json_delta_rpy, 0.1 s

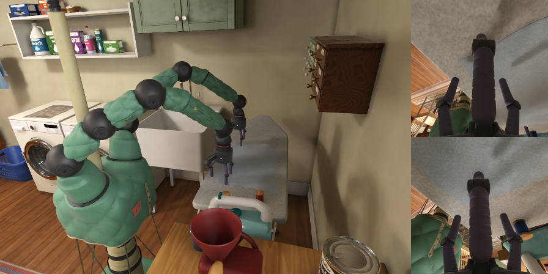R 504 182 907, -3 -2 -100, 100 0 -3, 89. L 504 563 906, -3 3 -100, 100 -1 -3, 90. Camera 737 -728 1544, -29 86 -42, 95 30 -5

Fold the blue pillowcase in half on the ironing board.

{"right": {"position": {"x": 0.0, "y": -0.1, "z": -2.7}}, "left": {"position": {"x": -0.1, "y": 0.2, "z": -2.5}}}
